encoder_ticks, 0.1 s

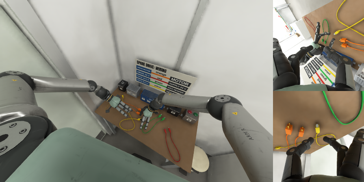R joints 77 2 -123 70 -33 17 -41, 464 113 63, -21 42 -88, -90 -43 0, 25, tips 0 -22 145, 23 101 130, 0 21 146, -23 101 130. L joints 76 73 -112 107 -27 33 6, 417 211 200, -1 -82 -58, 50 49 -71, 30, tips 0 25 145, 23 -102 129, 0 -23 147, -23 -101 131. Torso joints 911. Base. Camera 128 30 814, 61 23 -76, 35 -94 0
2921,2070,645,2845,1667,2246,1577,25,0,-22,145,23,101,130,0,21,146,-23,101,130,2910,2874,768,3262,1743,2425,2111,30,0,25,145,23,-102,129,0,-23,147,-23,-101,131,911,0,0,2048

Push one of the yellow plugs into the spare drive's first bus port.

2917,2068,643,2838,1669,2247,1574,26,0,-23,145,23,103,130,0,21,146,-23,103,130,2910,2874,768,3262,1743,2425,2111,30,0,25,145,23,-103,129,0,-23,147,-23,-103,128,911,0,0,2048
